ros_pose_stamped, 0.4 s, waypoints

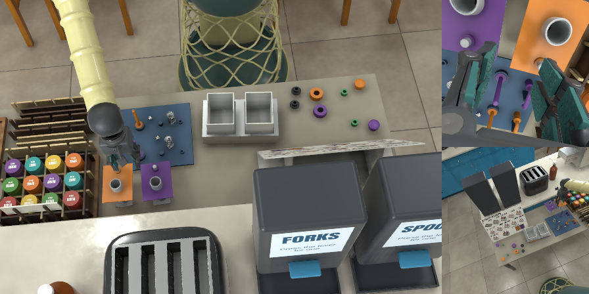R 878 -327 966, 1 0 -100, 1 -100 0, 51. Camera 1534 -13 2289, -46 -3 -89, 5 100 -5
pose: {position: {x: 0.8782, y: -0.3271, z: 0.9657}, orientation: {x: -1.000, y: -0.007, z: -0.004, w: 0.002}}
gripper: {position: 0.0514}

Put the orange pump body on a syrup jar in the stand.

pose: {position: {x: 0.9125, y: -0.3718, z: 0.9689}, orientation: {x: -1.000, y: -0.012, z: -0.005, w: 0.000}}
gripper: {position: 0.0508}
